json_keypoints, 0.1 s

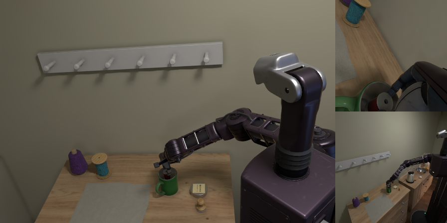R 638 -93 111, 0 0 -100, 96 -27 0, 14, tips 13 20 104, 12 55 106, 6 37 54, -9 35 48, -18 34 44. Camera -202 457 1059, 68 -48 -55, -63 -77 -11
{"arm": {"points": [637.9, -93.7, 231.2, 621.1, -88.7, 111.2, 654.0, -97.8, 111.1], "thumb": [12.7, 19.7, 104.2], "index": [12.4, 55.4, 105.5], "middle": [5.6, 37.5, 54.4], "ring": [-8.8, 35.1, 48.3], "little": [-18.2, 34.4, 44.0]}}

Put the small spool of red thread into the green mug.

{"arm": {"points": [638.2, -93.8, 213.4, 628.1, -90.5, 93.5, 647.4, -95.9, 93.4], "thumb": [13.0, 28.2, 102.5], "index": [13.1, 46.8, 103.5], "middle": [5.6, 37.6, 54.5], "ring": [-8.9, 35.2, 48.0], "little": [-17.9, 34.5, 44.1]}}
